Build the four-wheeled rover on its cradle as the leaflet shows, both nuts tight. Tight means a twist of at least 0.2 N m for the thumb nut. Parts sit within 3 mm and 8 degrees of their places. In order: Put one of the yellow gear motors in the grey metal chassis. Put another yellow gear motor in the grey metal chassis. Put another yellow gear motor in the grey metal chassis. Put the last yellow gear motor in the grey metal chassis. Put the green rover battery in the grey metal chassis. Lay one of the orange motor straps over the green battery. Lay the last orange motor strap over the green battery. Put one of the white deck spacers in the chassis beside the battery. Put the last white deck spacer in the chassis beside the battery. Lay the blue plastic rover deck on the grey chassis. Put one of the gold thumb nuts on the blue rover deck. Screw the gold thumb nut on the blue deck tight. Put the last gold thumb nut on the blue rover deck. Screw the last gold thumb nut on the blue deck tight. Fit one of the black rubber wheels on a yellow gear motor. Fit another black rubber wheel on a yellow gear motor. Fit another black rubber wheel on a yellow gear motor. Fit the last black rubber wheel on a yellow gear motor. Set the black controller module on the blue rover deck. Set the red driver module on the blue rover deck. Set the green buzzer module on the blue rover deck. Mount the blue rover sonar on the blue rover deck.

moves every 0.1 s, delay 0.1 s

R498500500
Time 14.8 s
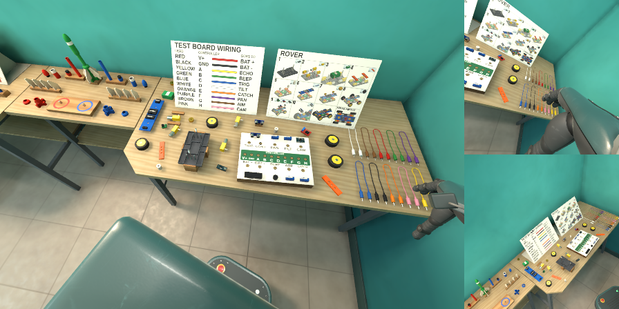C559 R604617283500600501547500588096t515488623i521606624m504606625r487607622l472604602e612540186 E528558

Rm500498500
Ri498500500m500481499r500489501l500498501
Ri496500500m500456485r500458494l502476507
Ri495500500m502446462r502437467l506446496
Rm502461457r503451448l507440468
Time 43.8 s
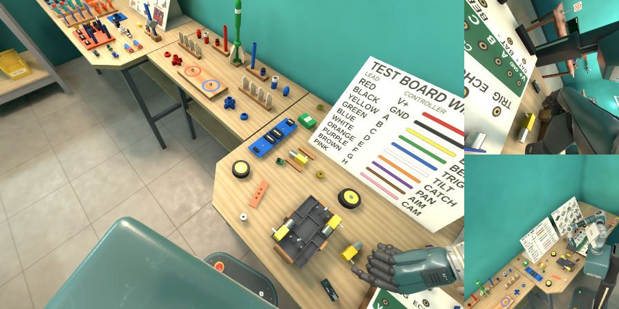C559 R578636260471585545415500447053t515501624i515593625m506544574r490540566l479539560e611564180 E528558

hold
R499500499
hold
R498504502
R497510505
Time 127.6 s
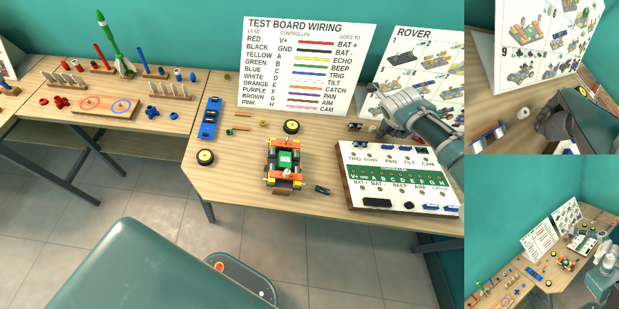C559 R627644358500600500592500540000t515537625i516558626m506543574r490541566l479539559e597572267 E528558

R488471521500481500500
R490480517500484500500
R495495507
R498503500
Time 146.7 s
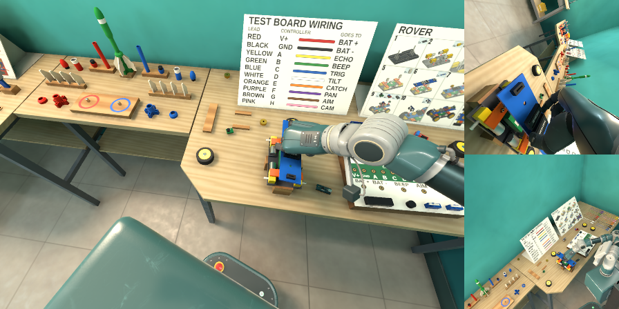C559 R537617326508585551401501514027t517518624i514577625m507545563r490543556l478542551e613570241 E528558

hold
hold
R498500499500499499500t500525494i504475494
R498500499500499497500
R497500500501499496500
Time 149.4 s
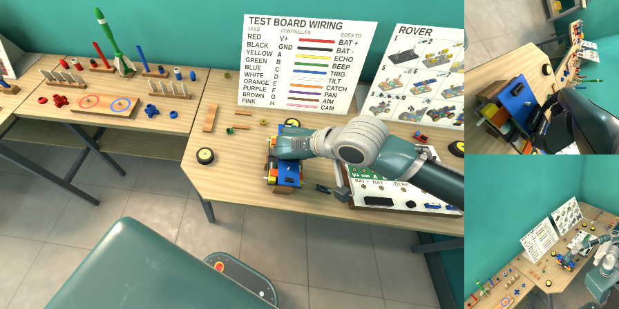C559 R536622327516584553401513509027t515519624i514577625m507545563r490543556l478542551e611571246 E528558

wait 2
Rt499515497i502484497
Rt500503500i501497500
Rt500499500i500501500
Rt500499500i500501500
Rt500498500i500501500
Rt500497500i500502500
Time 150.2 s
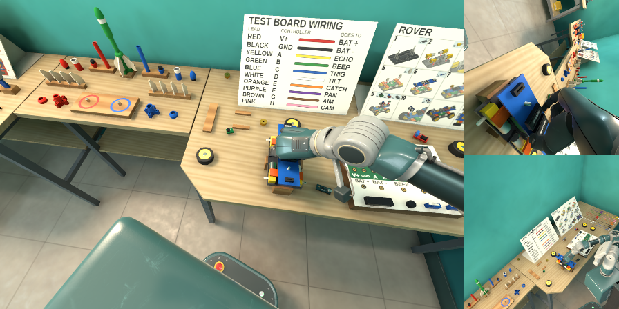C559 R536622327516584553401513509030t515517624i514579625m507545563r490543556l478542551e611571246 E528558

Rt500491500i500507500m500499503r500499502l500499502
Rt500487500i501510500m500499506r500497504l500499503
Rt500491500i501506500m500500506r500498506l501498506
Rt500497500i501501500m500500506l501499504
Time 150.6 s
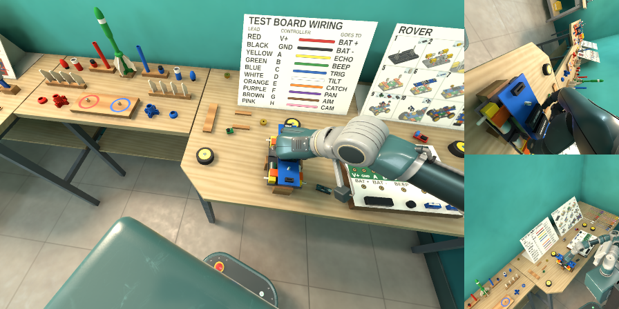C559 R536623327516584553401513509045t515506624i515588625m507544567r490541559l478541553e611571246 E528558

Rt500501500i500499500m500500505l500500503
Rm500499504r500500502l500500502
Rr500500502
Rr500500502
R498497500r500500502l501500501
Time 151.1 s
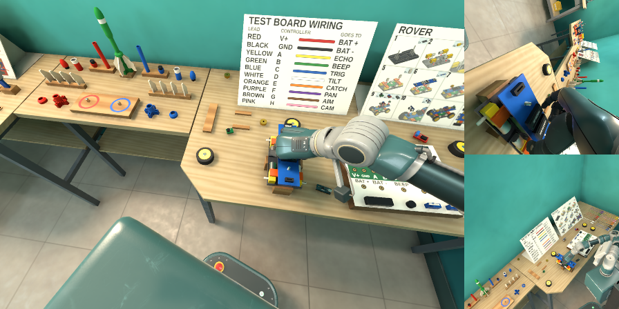C559 R536622327516584553401513509045t515506624i515587625m507543573r490541564l478540558e611571246 E528558

R498491500
R497483505499503500500
R495471518495509502500l500499501
R491468534490516504500
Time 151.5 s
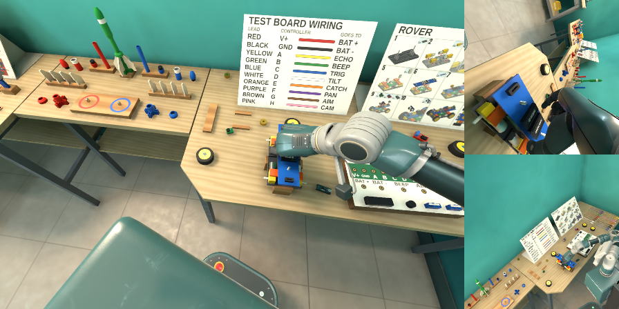C559 R535619327516584552401513510044t515506624i515587625m507543574r490541565l479540559e610570247 E528558

R488479550487522506500
R486494560486526509500
R486505562486528511500e462502548
R487515559486529512500e460507542
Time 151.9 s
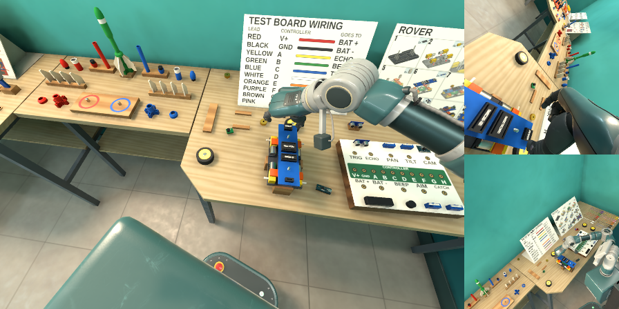C559 R531610346520593530408508537044t515506624i515587625m507543574r490540566l478539560e600566265 E528558

R489525555488528513500e460514535
R491535547491526513500e463521526
R494544534494522512500e470527516
R497544520496516509500e479526507
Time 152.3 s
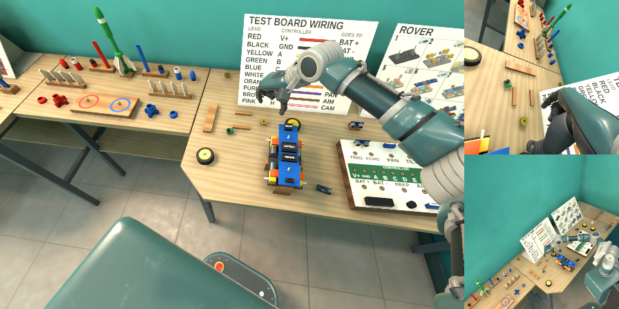C559 R526620368509600505429503570044t515506624i515587625m507543574r490540566l478539560e584570280 E528558

R499531508498508505500e489517501
R500516501e495510500
R500506499501501500500
hold
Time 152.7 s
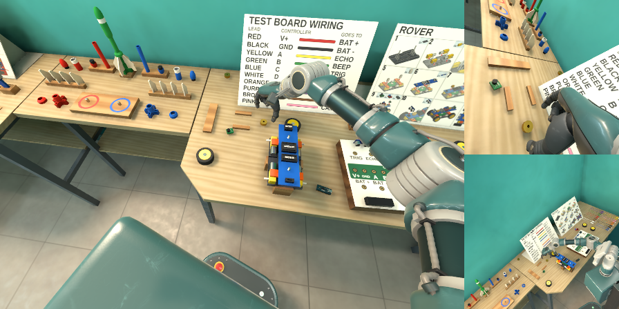C559 R525633374500600499439500580044t515506624i515587625m507543574r490540566l478539560e578578282 E528558

hold
hold
R499506499t500504500i500495500
R500513498t500510500i500489500
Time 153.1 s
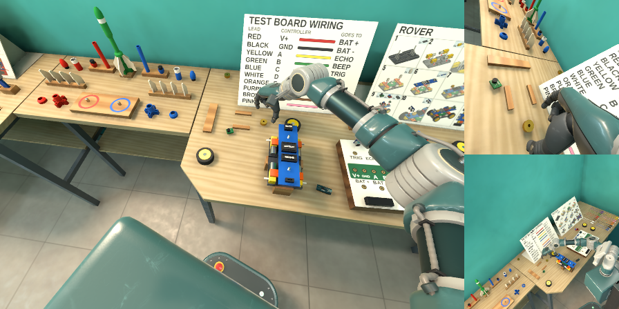C559 R525634374500600500440500580044t515506624i515587625m507543574r490540566l478539560e578578282 E528558

R500519498t500502500i500497500
R500521498t500507500i500493500l501500499
R499517499t500501500i500498500l501500500
R499511499501499499500t500503500i500495500
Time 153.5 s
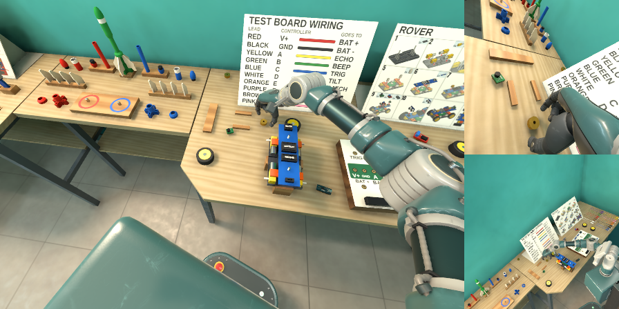C559 R526641373500600500440500580035t515512624i515580625m507543574r490540566l479539559e577582281 E528558

Rt500504500i500498500
R499501499t500503500i500496500
Rt501513498i502487498m500500498r500500498l500501498
Rt500501500i500498500m500500501r500500501l500501500
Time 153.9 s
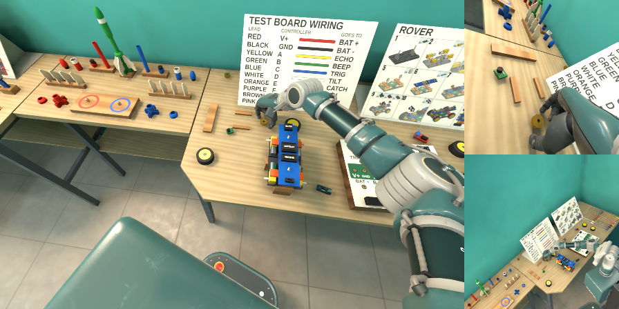C559 R526644373501600501439500579027t515517624i515575625m507543574r490540566l479539559e576584281 E528558

Rt500500501i499500500r500500501l500500501
Rt499501501i499499501
Rt500504500
Rt500506500i500495500
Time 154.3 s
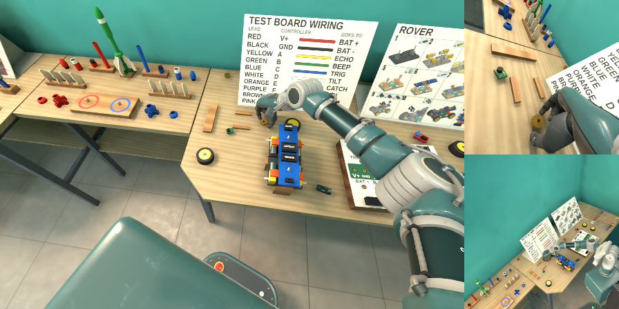C559 R526644373501600501439500579021t515520625i515570625m507543574r490540566l479539560e576584281 E528558

Rt500506500i500494500
Rt500505500i500495500
Rt500505500i501494500
Rt500504499i501495499m500500499l500500499
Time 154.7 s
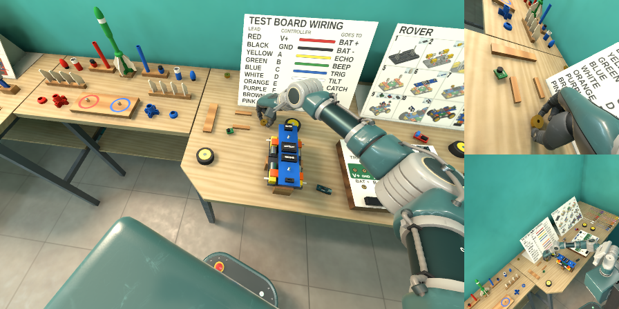C559 R526644373501600501439500579012t515527625i515564626m507543574r490540566l479539560e576584281 E528558

Rt501511497i502489496m500500497r500500497l500500498
Rt502517495i503483494l501500497
Rt501518494m500500497r500500497
Rt501518494i502483494m500500497r500500497l501501497
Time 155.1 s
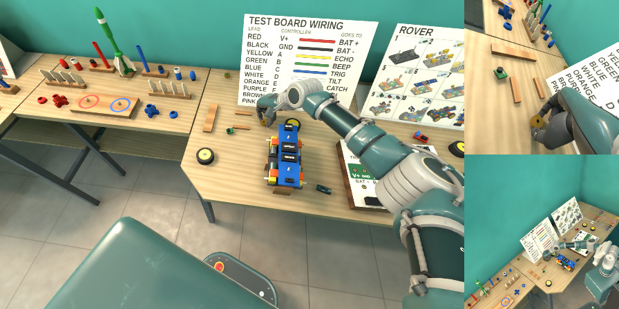C559 R526644373501600501439500579010t515528624i516562625m507543572r490540564l479539557e576584281 E528558

Rm500500497
Rt502517495m500500497r500500497l500500498
Rm500500497r500501497l500500498
R499498499
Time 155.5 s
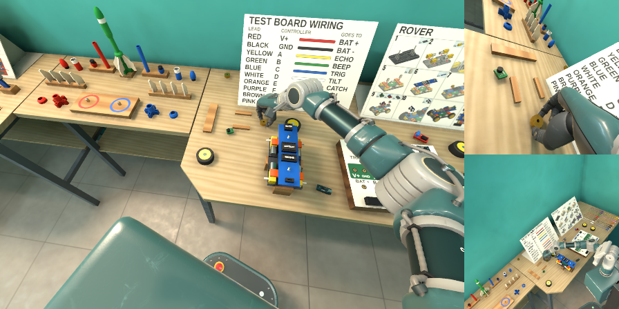C559 R526644373501600501439500579009t515529624i515563625m507544568r490540560l479540555e576584281 E528558

R499492499m500500497r500501497l500501498
R500481499500498500500
R502463494500486500500
R504449486500473500500m500501498r500501499l500501499e510480501
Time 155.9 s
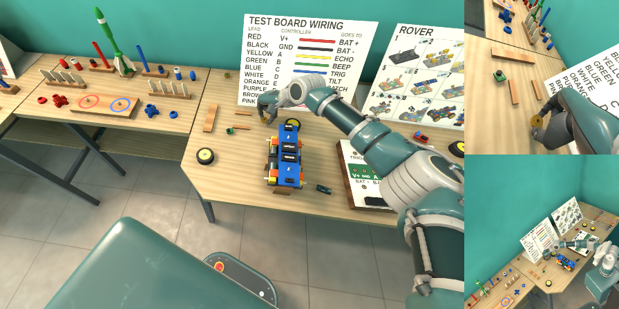C559 R526639373501600501437500577009t516529624i515563625m507544565r490541557l478541552e577582281 E528558

R507448478500465500500e511478500
R508454471500462500500
R510462466500461500500
R512467464500461500500
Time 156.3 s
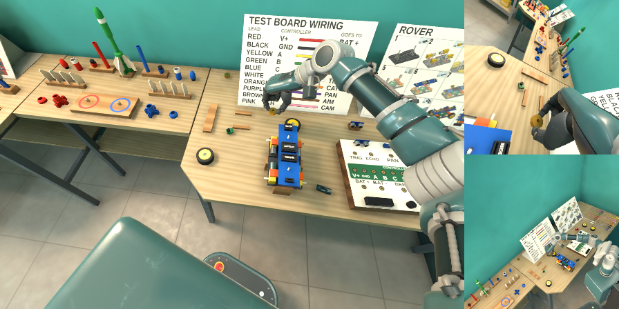C559 R530618363501600502407500537010t516529624i515563625m507545563r490542557l478542551e582574281 E528558

R514473460500461501500
R514479457500461501500e510492494
R513496460500465500500e509498492
R510512467499472500500e505505494
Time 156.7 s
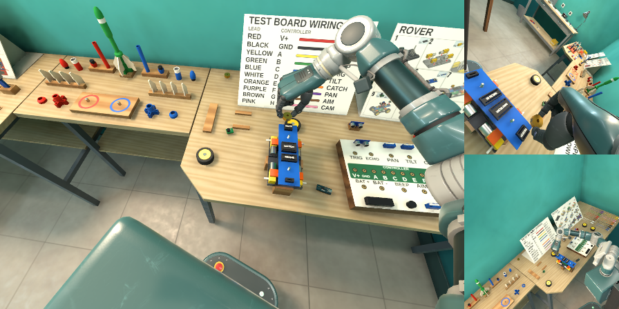C559 R536608346499600504402500481010t516529624i515563625m507545563r490542557l478542551e587570278 E528558

R505517480499483500500
R501513492
R499506498499499500500
hold
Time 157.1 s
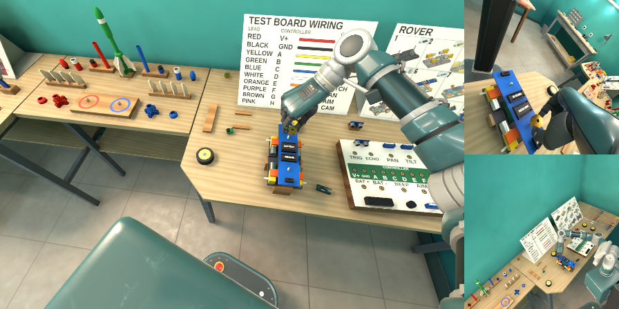C559 R538614339498600504408500462010t516529624i515563625m507545563r490542557l478542551e589572276 E528558

hold
hold
R498502500499500499500
R497504501
R497505502499500499500
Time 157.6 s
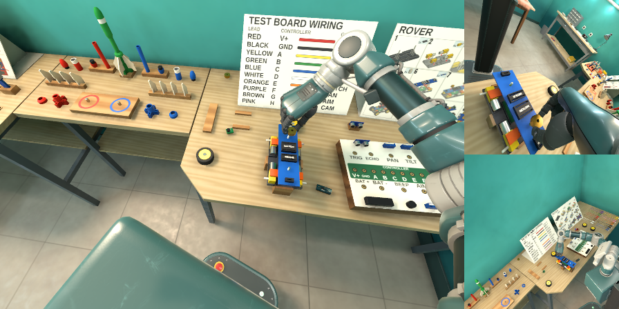C559 R538615340499600502408500462010t516529624i515563625m507545563r490542557l478542551e588573276 E528558

R497505501498500499500
R498505500499500499500
R498505500
R499505499
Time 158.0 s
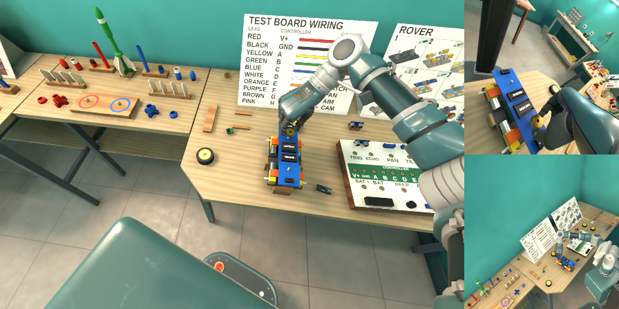C559 R537617340500600501408500462010t516529624i515563625m507545563r490542557l478542551e587573277 E528558

R499505499
R499505500
R498505500
hold
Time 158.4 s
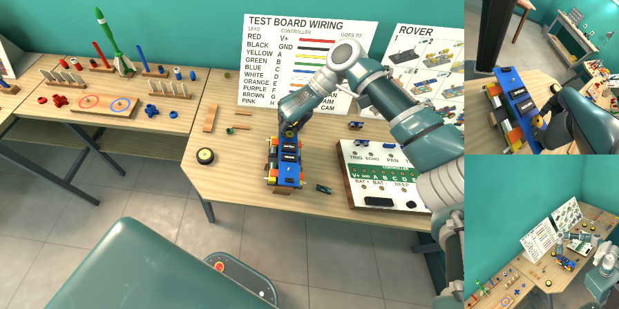C559 R537619340500600501408500462010t516529624i515562625m507545563r490542557l478542551e586575277 E528558

R499499500
hold
hold
R499500499
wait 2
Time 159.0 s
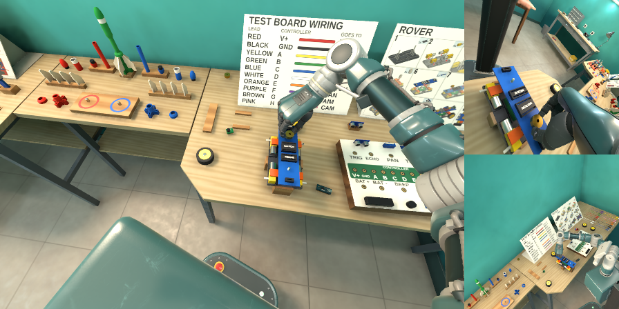C559 R538619340500600501408500462010t515528624i515562625m507545563r490543556l478542551e586575277 E528558

Rt500513497i502487496r500501499
Rt500504499i501496499r500500499
Rt500499500i500501500r500499500
Rt500499500i500501500r500500501
R498500500t500499500i500501500
Rt500498500i500502500
Rt500496500i500505500m500500502r500499501l500499501
Rt500496500m500499506r500498504l500500503
Rt500498500m499498507r500499504l500499504
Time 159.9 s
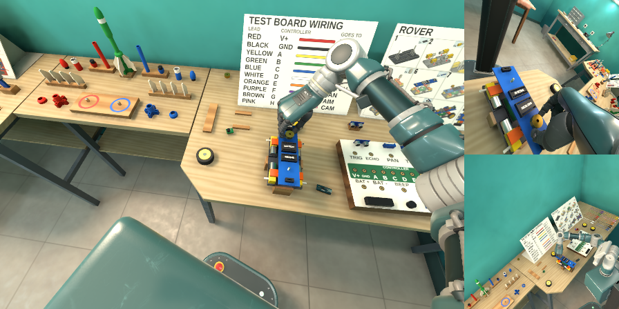C559 R537619340500600501408500462016t515525624i515566625m507545563r490542557l478541552e586575277 E528558

Ri500502500m499499507r500499503l500499502
R499499499m500500505r500500502l501498504
R499497499m500500502r500500502
R499495499m500501502r500500502l501499504
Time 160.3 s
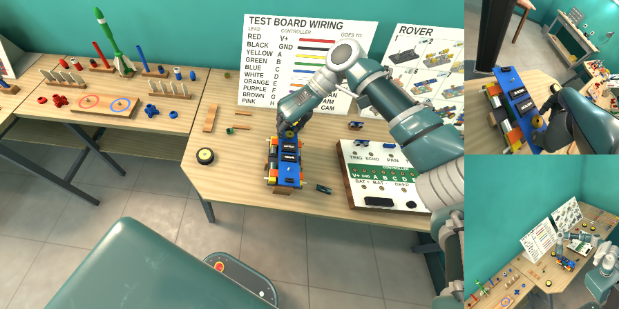C559 R537619340500600501408500462019t515523624i515571625m506543572r490540561l478540556e586575277 E528558

R500495499499500499500r500500502
R501496498r500500502
R501498498r500500502
hold
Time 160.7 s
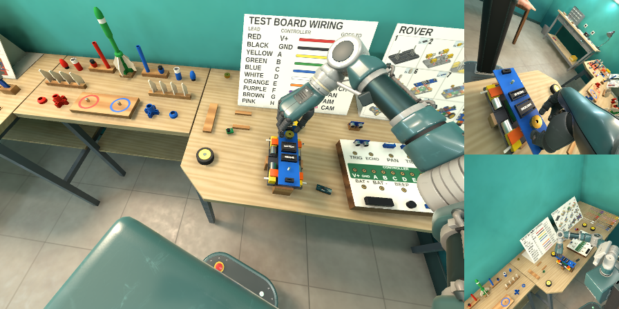C559 R538618340500600500408500462019t515523624i515571625m506544574r490541564l479539559e587574277 E528558

hold
hold
Re500495502
Re502488502
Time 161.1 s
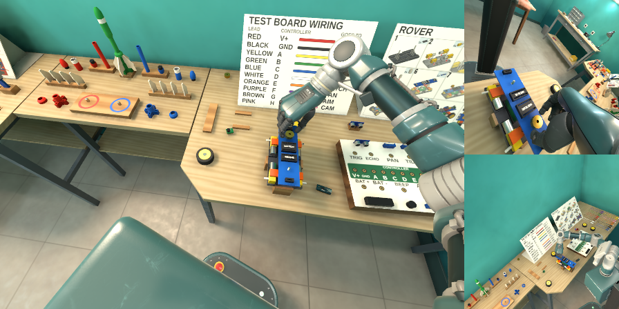C559 R538617339500600500408500462020t515523624i515571625m506544574r490540565l479539560e587574277 E528558

Re504480502
Re503479503
Re502478503
Re501481502
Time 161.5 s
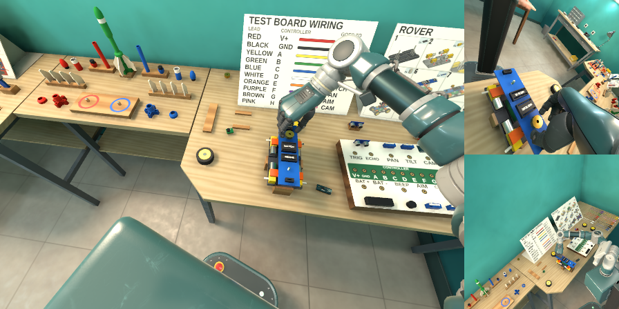C559 R538617339501600500408501462020t515523624i515571625m506544574r490540566l479539560e588567277 E528558

hold
hold
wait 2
R498499500
R498499500500495500500
